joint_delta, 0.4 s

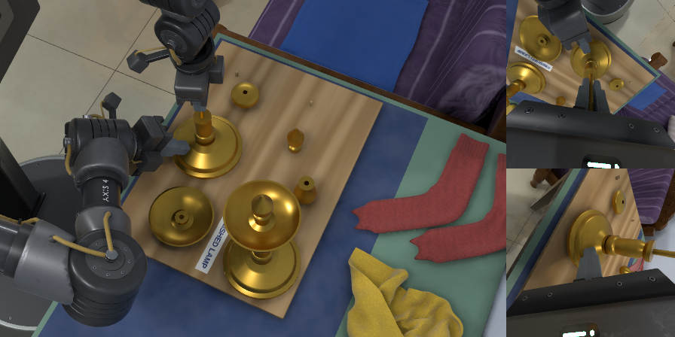R joints 75 4 -110 123 -51 -66 -128, 400 72 829, 51 51 -69, 49 48 72, 0. L joints 104 16 -98 118 -81 9 -156, 436 104 957, 1 0 -100, -21 98 0, 8. Torso joints 705. Camera 710 -479 1983, -13 42 -90, 96 28 -1

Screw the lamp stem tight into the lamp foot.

R497500497493505508492500 L501501499498501501473515
